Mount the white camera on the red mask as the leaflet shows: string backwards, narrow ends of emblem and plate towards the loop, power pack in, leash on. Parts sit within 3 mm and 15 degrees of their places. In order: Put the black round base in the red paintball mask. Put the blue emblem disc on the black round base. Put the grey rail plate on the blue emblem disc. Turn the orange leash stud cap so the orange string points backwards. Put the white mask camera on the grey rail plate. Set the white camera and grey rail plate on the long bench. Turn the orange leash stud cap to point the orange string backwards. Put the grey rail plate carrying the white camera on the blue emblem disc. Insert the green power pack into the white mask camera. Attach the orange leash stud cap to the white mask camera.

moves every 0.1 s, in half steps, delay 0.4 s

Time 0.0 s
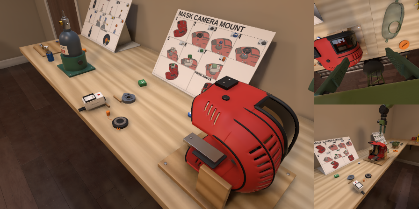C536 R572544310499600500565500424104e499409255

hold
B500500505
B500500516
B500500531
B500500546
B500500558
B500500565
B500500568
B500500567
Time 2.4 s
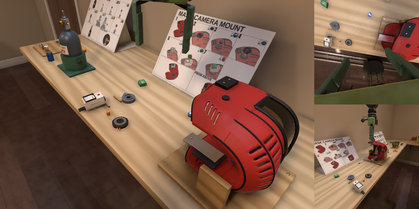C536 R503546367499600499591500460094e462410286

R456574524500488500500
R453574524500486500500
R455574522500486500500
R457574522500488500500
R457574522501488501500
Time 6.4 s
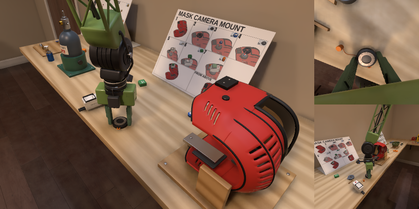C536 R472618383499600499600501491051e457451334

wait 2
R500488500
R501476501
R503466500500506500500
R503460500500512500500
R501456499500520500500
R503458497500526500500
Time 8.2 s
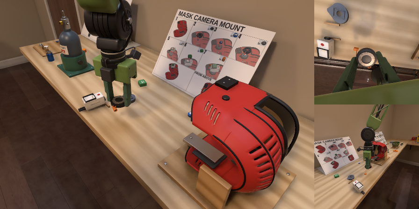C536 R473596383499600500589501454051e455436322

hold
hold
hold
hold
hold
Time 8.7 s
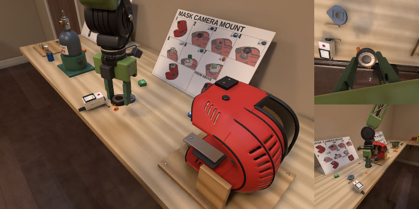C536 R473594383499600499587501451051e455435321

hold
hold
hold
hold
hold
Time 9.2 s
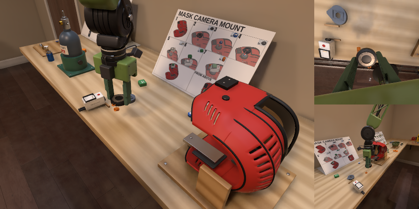C536 R473595383499600499587501451051e455435321

hold
hold
hold
hold
hold
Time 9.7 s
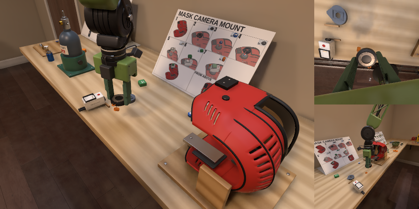C536 R473595383499600499587501451051e455435321

hold
hold
hold
hold
hold
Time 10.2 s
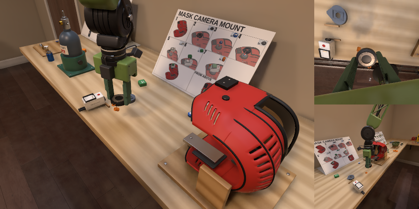C536 R473595383499600499587501451051e455435321

hold
hold
hold
hold
hold
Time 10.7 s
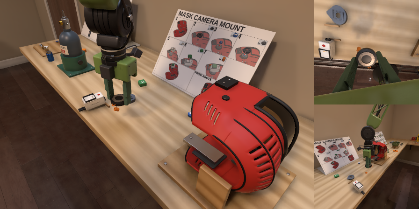C536 R473595383499600499587501451051e455435321

hold
hold
hold
hold
hold
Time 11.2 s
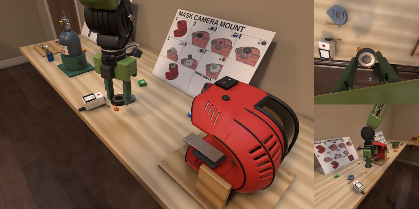C536 R473595383499600499587501451051e455435321

hold
R504490496500506500500
R510478493500514500500
R518464490500522500500
R526456489500528500500
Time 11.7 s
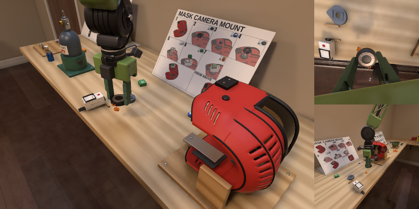C536 R473595383499600499587501451051e455435321

R531452486500532500500
R534448486500534500500
R533448488500534500500
R530448488500532500500
R530450485500532500500
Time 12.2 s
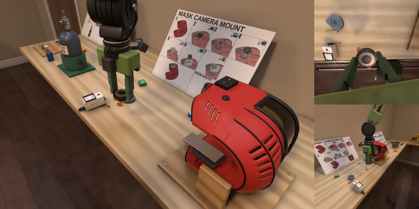C536 R477587381499600500578501438051e456430316

R528450483500534500500
R528448483500534500500
R531450483500534500500
R533452485500534500500
R533454485497532500500
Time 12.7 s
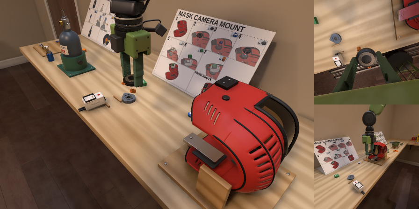C536 R486573377498600501555501416051e459422306

R537456483499532499500
R538462482500534500500
R540468481500534500500
R544474479500532500500
R547478476500532500500
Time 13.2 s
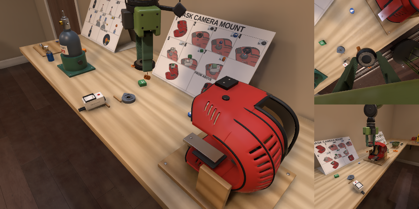C536 R495559372499600501525501403051e461415296

R553482474500534500500
R554488475500534500500
R557490475500534500500
R558492474500534500500
R558494474499532499500
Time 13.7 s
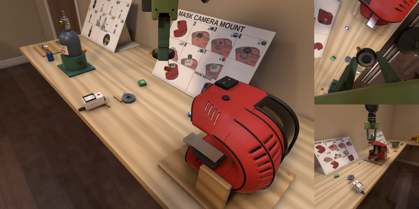C536 R507550366499600501493501400051e465412288

R558496474499532499500
R558496474500534500500
R560496472500534500500
R560494472500532500500
R557496472500532500500
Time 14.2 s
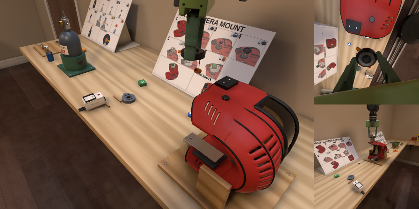C536 R523548359499600501461501408051e473412284

R551498472499530499500
R541498479500524497500
R531496486501516499500
R516496493500508500500
hold
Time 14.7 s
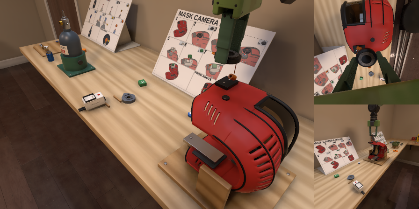C536 R539546351499600502434501425051e481413279

hold
hold
hold
R500500500
hold
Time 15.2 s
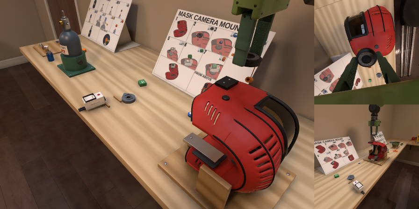C536 R546546348500600501424501435051e485413278

hold
hold
hold
hold
hold
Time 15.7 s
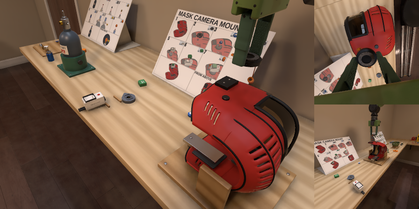C536 R546546348500600501424501435051e484413278

hold
hold
hold
hold
hold
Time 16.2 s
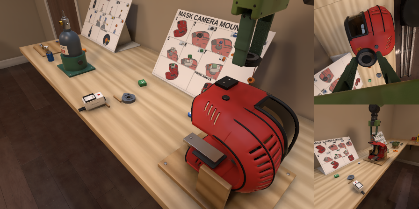C536 R546546348500600501424501435051e484413278

hold
hold
hold
hold
hold
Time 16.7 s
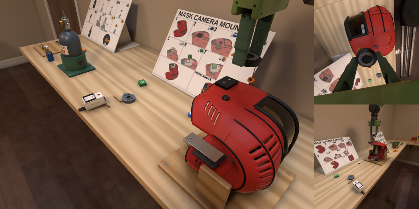C536 R546546348500600501424501435051e484413278

hold
hold
hold
hold
hold
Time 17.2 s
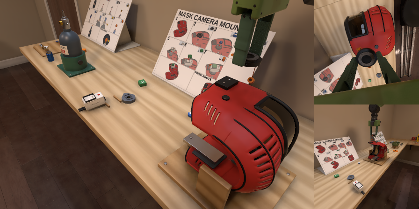C536 R546546348500600501424501435051e484413278

hold
hold
hold
hold
hold
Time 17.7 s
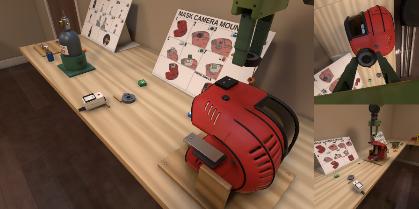C536 R546546348500600501424501435051e484413278

R500504500
R499510501
R500514503
R500516503
R499520501
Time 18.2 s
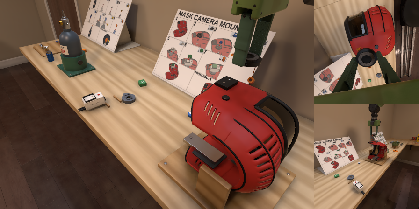C536 R546546348500600501424501435051e484413278

R494520500
R492516497
R490514493
R487512490
R485508490
